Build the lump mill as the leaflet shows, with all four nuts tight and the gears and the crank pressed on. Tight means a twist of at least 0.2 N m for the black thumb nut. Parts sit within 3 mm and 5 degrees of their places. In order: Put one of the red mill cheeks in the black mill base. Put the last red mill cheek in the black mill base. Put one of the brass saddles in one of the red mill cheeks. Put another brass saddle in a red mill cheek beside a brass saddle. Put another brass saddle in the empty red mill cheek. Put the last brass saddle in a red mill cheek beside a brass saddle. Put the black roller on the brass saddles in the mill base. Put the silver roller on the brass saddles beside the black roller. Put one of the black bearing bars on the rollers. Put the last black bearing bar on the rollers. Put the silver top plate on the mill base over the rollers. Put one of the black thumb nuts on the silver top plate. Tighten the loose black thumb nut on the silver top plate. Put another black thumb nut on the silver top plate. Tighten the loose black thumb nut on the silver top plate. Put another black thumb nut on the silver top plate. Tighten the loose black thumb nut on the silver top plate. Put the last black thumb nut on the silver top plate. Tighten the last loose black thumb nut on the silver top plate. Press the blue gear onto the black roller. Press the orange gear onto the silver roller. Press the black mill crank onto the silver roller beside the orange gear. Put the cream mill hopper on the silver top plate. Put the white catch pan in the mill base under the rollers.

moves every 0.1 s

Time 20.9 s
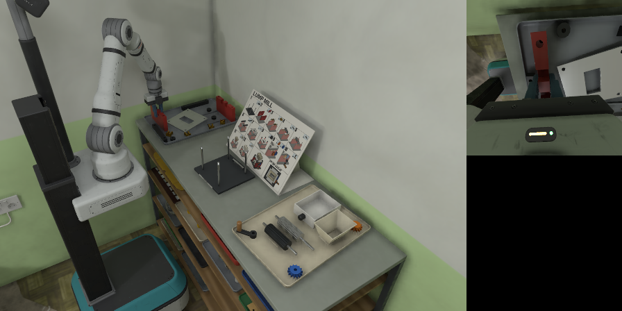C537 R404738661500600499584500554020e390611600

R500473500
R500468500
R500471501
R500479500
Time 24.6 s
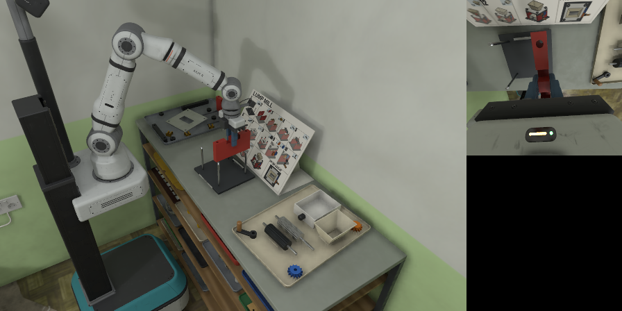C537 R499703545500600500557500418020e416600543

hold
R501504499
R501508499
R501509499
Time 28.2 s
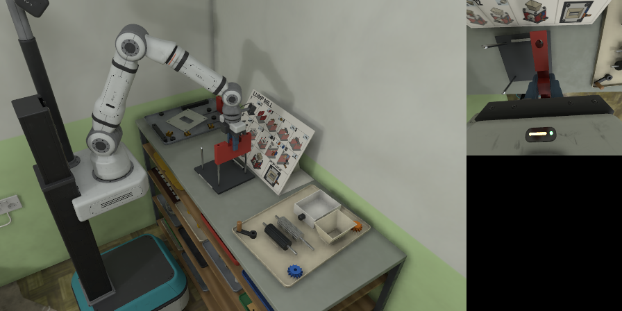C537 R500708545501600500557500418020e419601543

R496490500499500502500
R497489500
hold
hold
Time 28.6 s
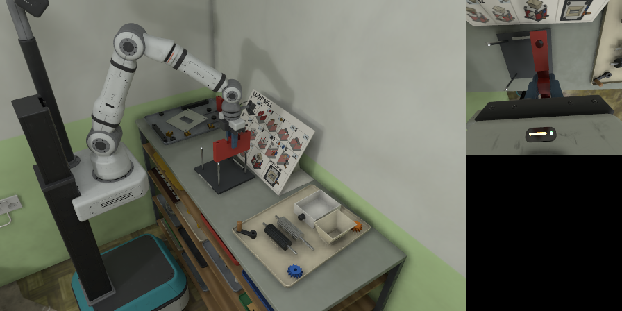C537 R499705545499600499557500418020e418601543

hold
R500503500
R500506501501500499500
R501508501
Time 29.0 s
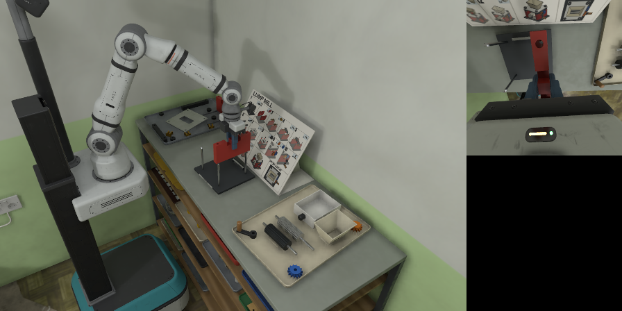C537 R499707545500600500557500418020e418601543

R500507500
R500512500
R499520499
R500528499
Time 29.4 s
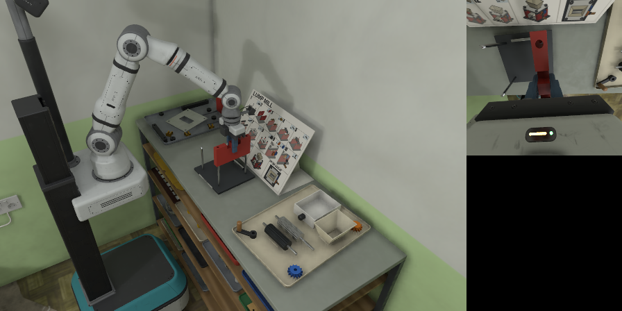C537 R499711546500600500557500417020e420602543

R499533500
R499544499
R504501500
R504501500500500500500
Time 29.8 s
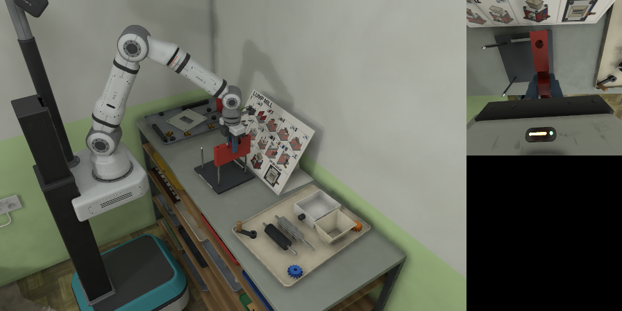C537 R500711546499600501557501418020e421602543

hold
hold
hold
hold
R501494500
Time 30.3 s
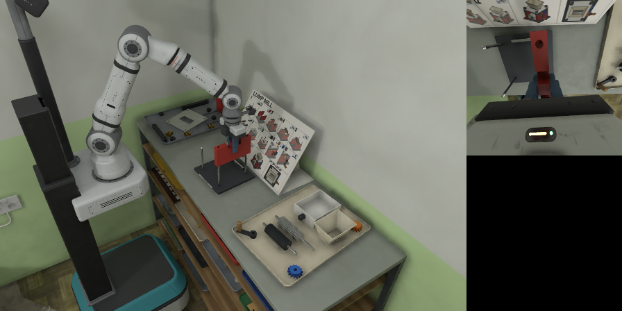C537 R500711546500600501557501418020e421602543

R501487500
R499482499499500499500
R498483497498500499500
R498490498
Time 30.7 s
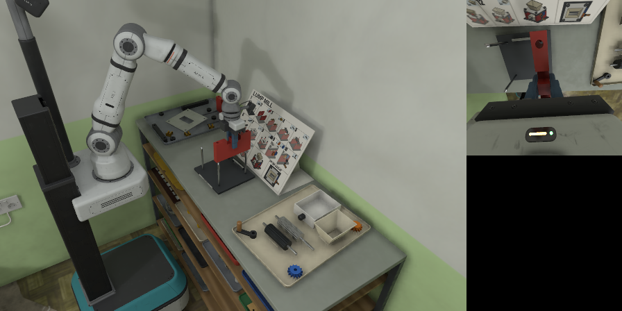C537 R499705545501600499557499418020e418601543

hold
R500499500
hold
hold
hold
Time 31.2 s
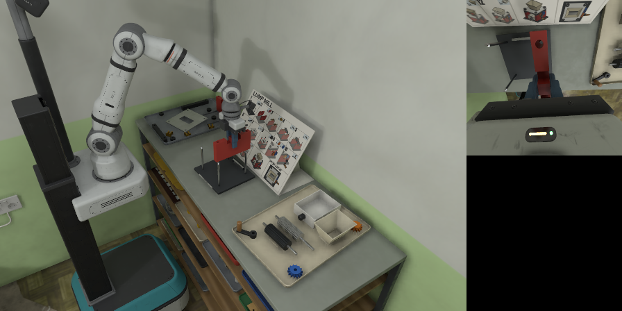C537 R499705545500600499557499418020e417601543

R500503500501500500500
R500508501
R500509501
R500508501
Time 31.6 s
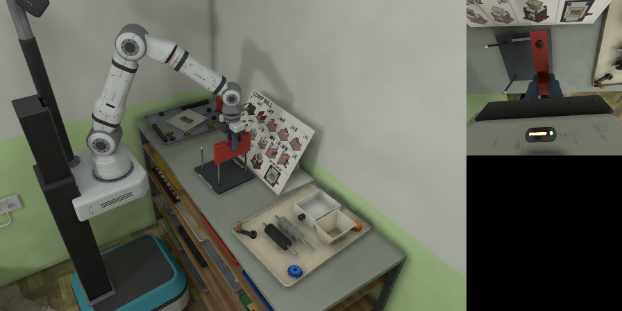C537 R499708546500600500557499418020e419601543

R499511500
R499519500500500501500
R499530500
R499543500
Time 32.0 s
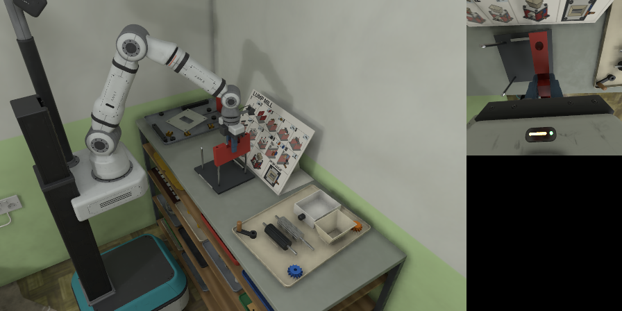C537 R499714546500600500557500418020e421602543

R501546500
R500529500
R499524500
R499528500
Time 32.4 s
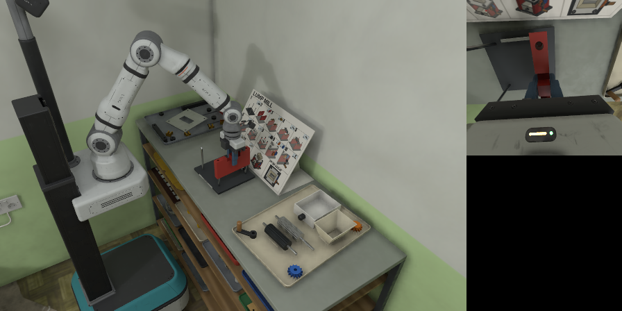C537 R499729546499600499557500418020e429607544

R499527500
R499524500
R499520499
R500514499
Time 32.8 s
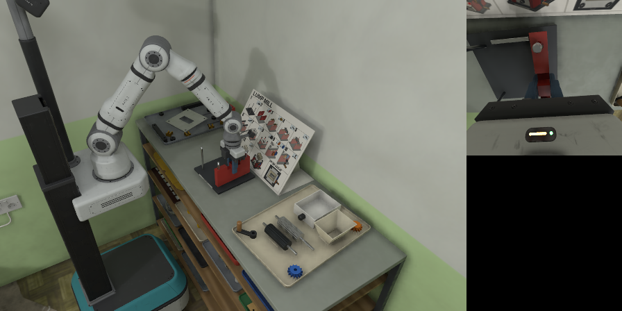C537 R499739546499600499557500418020e436611544

R499506499
hold
hold
R499502499
R499503499
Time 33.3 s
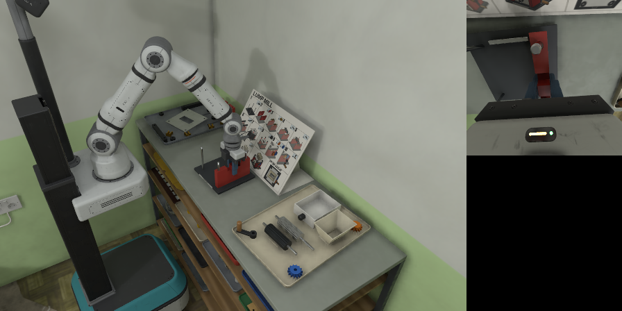C537 R499739546499600499557500417020e437612544

hold
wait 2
R499504500501500499515
R499503500501500499512
hold
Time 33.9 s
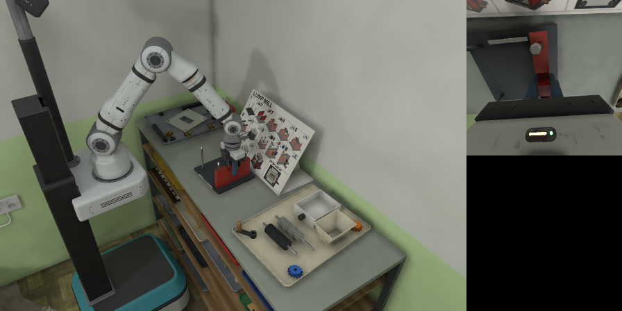C537 R499740546499600499556500417020e437612544

hold
hold
R500502500
hold
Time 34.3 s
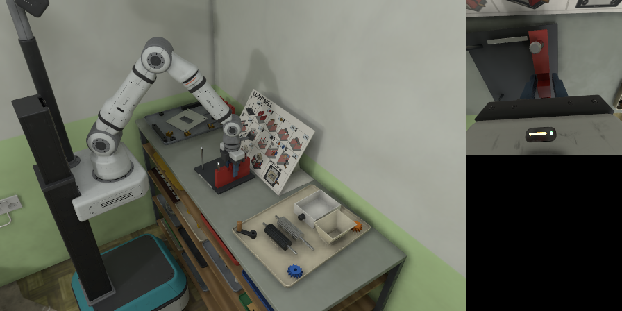C537 R499741546499600499557500418032e437612544

hold
hold
hold
R500494500
R500484500
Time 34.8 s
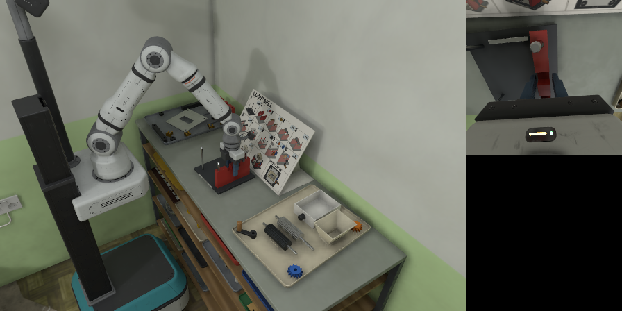C537 R499739546499600500556500417032e437612544

R500476499
R500473499
R500471502
R499468506
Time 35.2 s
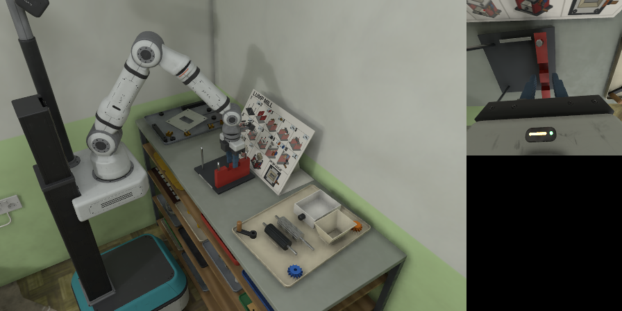C537 R499727546500600500556500417032e430607543

R498468520
R496470538
R496477554500500500500
R495484562
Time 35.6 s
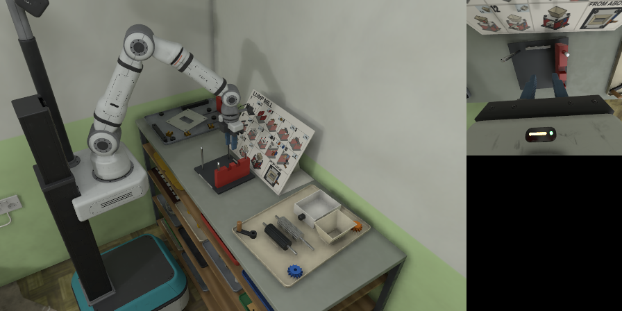C537 R498716563500600499556499417032e423603549

R495492565
R496496566501501500500
R496499566
R496500566
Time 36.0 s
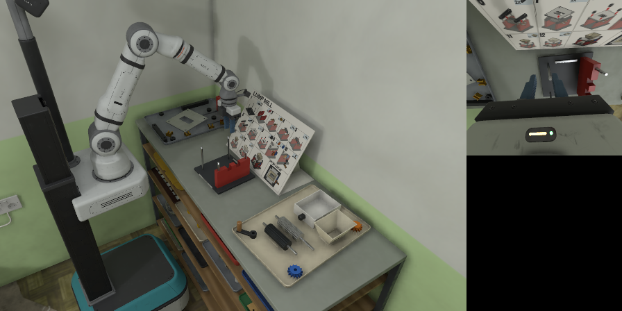C537 R496714591500600499556500417032e423605559

R496501566500501500500
R496502566
R496501566
R496500566501501500500
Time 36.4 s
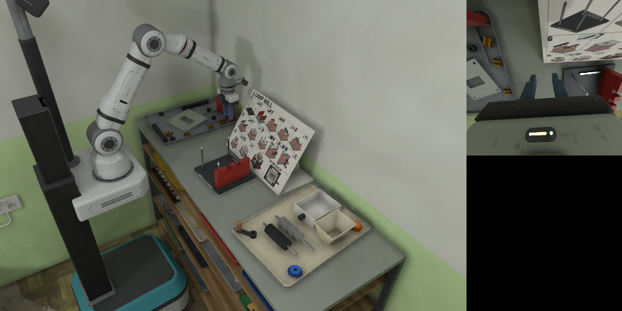C537 R495714619500600499555499416032e425610572

R496499566
R495499566
R495500566
R495500565501501500500
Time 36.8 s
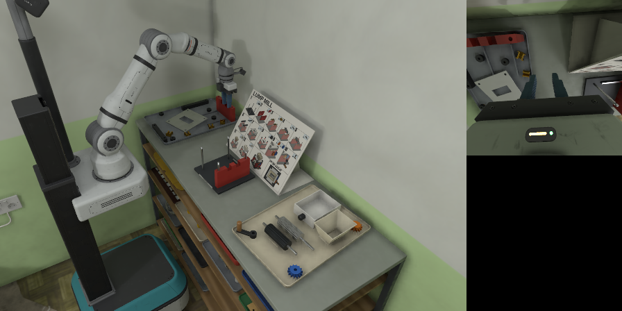C537 R493714646500600499554499416032e428618587

R495502565
R495504565
R496507562
R497509555
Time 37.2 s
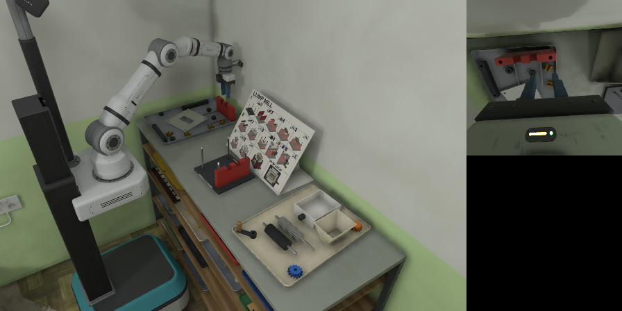C537 R491716673500600499553499415032e431633602

R498513543
R499516529
R500514516
R500507506
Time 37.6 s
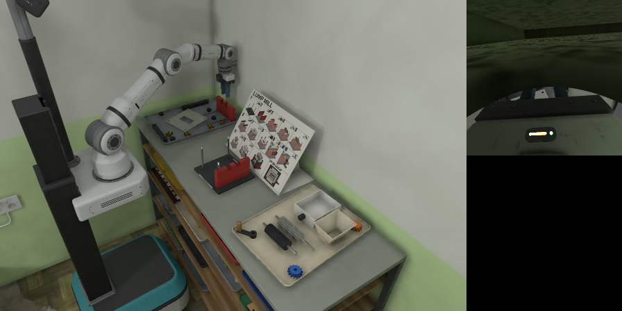C537 R491722684500600499553500415032e433646612

hold
hold
hold
R500508499
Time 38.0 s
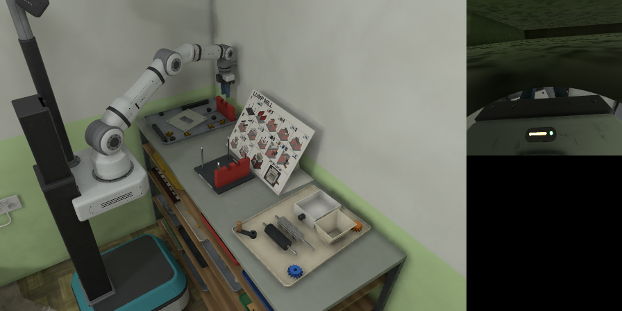C537 R491722684500600500553500415032e433646612

R499517499
R499524499
R499524500
R499521500
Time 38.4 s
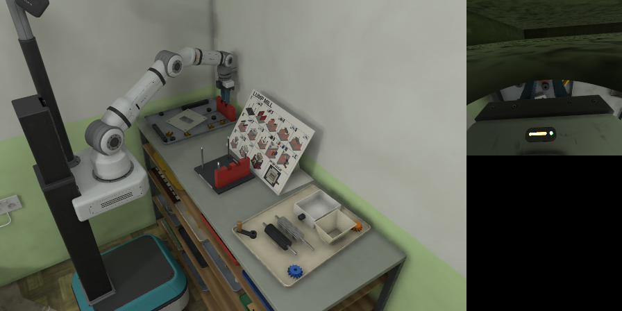C537 R491732684500600500553500415032e434649613

R500516500
R500508500
hold
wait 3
R500500499500500500468
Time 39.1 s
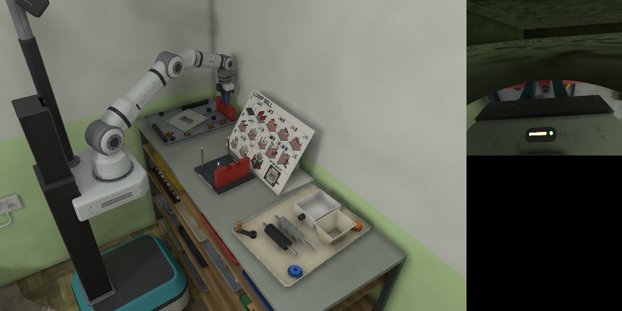C537 R491735684500600500553500415032e434650613

hold
hold
hold
hold
hold
